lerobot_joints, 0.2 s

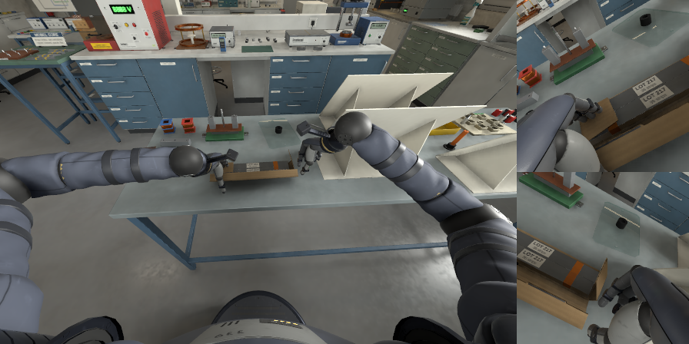R joints 56 43 -49 114 56 -87 56, 523 -144 92, -16 21 -97, 99 7 -15, 14, tips 15 26 125, 15 67 126, 6 43 74, -10 40 66, -22 39 59. L joints 84 47 -98 120 -137 67 -88, 521 121 44, 2 -19 -98, -100 -8 -1, 96, tips 15 10 123, 21 -106 124, 4 -106 126, -12 -107 122, -28 -104 102. Torso joints 668. Base. Head 0 49. Camera 127 0 516, 66 0 -75, 0 -100 0
{"right_j1.pos": 55.6, "right_j2.pos": 43.5, "right_j3.pos": -49.3, "right_j4.pos": 113.8, "right_j5.pos": 55.9, "right_j6.pos": -86.6, "right_j7.pos": 56.1, "right_grip.pos": 15, "right_thumb_x.pos": 14.9, "right_thumb_y.pos": 25.9, "right_thumb_z.pos": 124.6, "right_index_x.pos": 15.5, "right_index_y.pos": 67.3, "right_index_z.pos": 125.5, "right_middle_x.pos": 6.1, "right_middle_y.pos": 43.5, "right_middle_z.pos": 73.9, "right_ring_x.pos": -9.8, "right_ring_y.pos": 40.2, "right_ring_z.pos": 65.6, "right_little_x.pos": -21.5, "right_little_y.pos": 39.3, "right_little_z.pos": 59.3, "left_j1.pos": 84.0, "left_j2.pos": 47.3, "left_j3.pos": -97.8, "left_j4.pos": 119.9, "left_j5.pos": -137.3, "left_j6.pos": 66.9, "left_j7.pos": -87.6, "left_grip.pos": 100, "left_thumb_x.pos": 15.3, "left_thumb_y.pos": 10.0, "left_thumb_z.pos": 123.5, "left_index_x.pos": 20.7, "left_index_y.pos": -105.7, "left_index_z.pos": 124.1, "left_middle_x.pos": 3.6, "left_middle_y.pos": -106.0, "left_middle_z.pos": 125.8, "left_ring_x.pos": -12.4, "left_ring_y.pos": -107.1, "left_ring_z.pos": 121.6, "left_little_x.pos": -27.7, "left_little_y.pos": -104.0, "left_little_z.pos": 102.4, "t1.pos": 667.5, "forward.pos": 0.0, "left.pos": 0.0, "turn_left.pos": 0.0, "pan.pos": 0.0, "tilt.pos": 48.7}

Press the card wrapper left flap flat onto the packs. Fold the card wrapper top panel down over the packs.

{"right_j1.pos": 52.2, "right_j2.pos": 46.3, "right_j3.pos": -49.4, "right_j4.pos": 116.3, "right_j5.pos": 50.3, "right_j6.pos": -81.2, "right_j7.pos": 55.5, "right_grip.pos": 15, "right_thumb_x.pos": 14.9, "right_thumb_y.pos": 25.9, "right_thumb_z.pos": 124.6, "right_index_x.pos": 15.3, "right_index_y.pos": 67.1, "right_index_z.pos": 125.5, "right_middle_x.pos": 6.3, "right_middle_y.pos": 43.8, "right_middle_z.pos": 73.3, "right_ring_x.pos": -9.8, "right_ring_y.pos": 40.3, "right_ring_z.pos": 65.6, "right_little_x.pos": -21.1, "right_little_y.pos": 39.0, "right_little_z.pos": 59.3, "left_j1.pos": 83.9, "left_j2.pos": 47.1, "left_j3.pos": -97.9, "left_j4.pos": 119.4, "left_j5.pos": -137.3, "left_j6.pos": 66.7, "left_j7.pos": -87.8, "left_grip.pos": 100, "left_thumb_x.pos": 15.3, "left_thumb_y.pos": 6.0, "left_thumb_z.pos": 123.5, "left_index_x.pos": 20.8, "left_index_y.pos": -105.8, "left_index_z.pos": 124.6, "left_middle_x.pos": 3.1, "left_middle_y.pos": -106.9, "left_middle_z.pos": 125.2, "left_ring_x.pos": -12.4, "left_ring_y.pos": -107.2, "left_ring_z.pos": 121.4, "left_little_x.pos": -27.6, "left_little_y.pos": -104.1, "left_little_z.pos": 102.5, "t1.pos": 667.4, "forward.pos": 0.0, "left.pos": 0.0, "turn_left.pos": 0.0, "pan.pos": 0.0, "tilt.pos": 48.7}
